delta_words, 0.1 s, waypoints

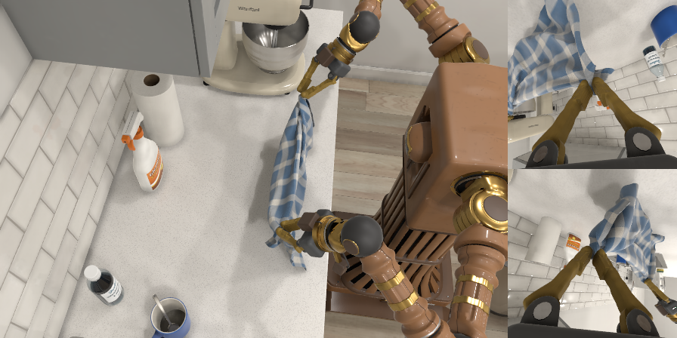R 135 891 766, -61 73 -32, 46 0 -89, 3. L 72 892 380, -58 73 36, -53 1 -85, 2. Camera 1118, 0 86 51, 100 0 0

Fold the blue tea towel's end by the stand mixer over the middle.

R left 44 down 54 away 3 tipaway 2 cw 3 tipright 3 open 3 L left 50 down 52 away 3 ccw 1 tipright 1 close 2
